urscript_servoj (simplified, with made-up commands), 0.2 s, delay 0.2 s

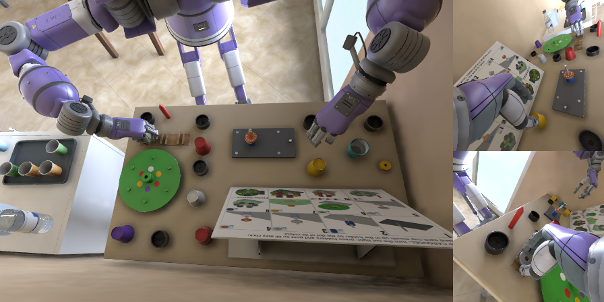R joints 108 87 -84 120 117 -61 -64, 373 -268 24, -1 0 -100, 8 100 0, 29, tips 15 25 124, 24 70 126, 7 69 125, -10 40 63. L joints -22 123 56 91 130 -55 -39, 559 230 163, 0 0 -100, -50 87 0, 40, tips 15 -20 125, 24 -74 126, 6 -74 126, -10 -40 66. Torso joints 312. Camera 782 16 721, -39 -4 -92, 20 97 -13
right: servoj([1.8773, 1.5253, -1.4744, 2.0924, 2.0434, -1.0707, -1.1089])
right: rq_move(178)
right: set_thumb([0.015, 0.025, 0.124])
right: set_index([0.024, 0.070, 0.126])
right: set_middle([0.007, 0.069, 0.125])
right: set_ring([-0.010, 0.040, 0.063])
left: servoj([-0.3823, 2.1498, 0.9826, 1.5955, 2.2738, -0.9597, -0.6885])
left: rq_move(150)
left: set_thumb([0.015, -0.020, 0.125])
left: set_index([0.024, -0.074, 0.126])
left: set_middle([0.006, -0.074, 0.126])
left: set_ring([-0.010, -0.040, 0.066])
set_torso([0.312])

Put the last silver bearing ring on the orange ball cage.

right: servoj([2.0004, 1.4207, -1.4195, 2.1356, 2.0438, -1.1522, -0.9166])
right: rq_move(218)
right: set_thumb([0.016, 0.038, 0.121])
right: set_index([0.023, 0.063, 0.123])
right: set_middle([0.006, 0.063, 0.123])
right: set_ring([-0.010, 0.041, 0.058])
left: servoj([-0.3833, 2.1504, 0.9828, 1.5940, 2.2745, -0.9599, -0.6896])
left: set_middle([0.006, -0.074, 0.125])
left: set_ring([-0.010, -0.041, 0.065])
